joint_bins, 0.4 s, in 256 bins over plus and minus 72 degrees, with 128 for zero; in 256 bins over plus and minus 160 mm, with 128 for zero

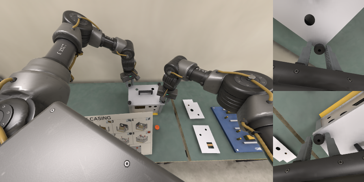R joints 86 -14 -106 58 -75 4 152, 534 65 156, 0 0 -100, -20 98 0, 32. L joints 100 36 -129 91 -57 7 -157, 547 339 156, 0 0 -100, -86 52 0, 32. Torso joints 894. Base. Camera 117 36 734, 54 31 -78, 49 -87 0

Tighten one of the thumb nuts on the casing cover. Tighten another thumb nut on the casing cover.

134 127 115 133 139 139 73 75 123 130 139 127 120 124 187 74 128 128 128 128
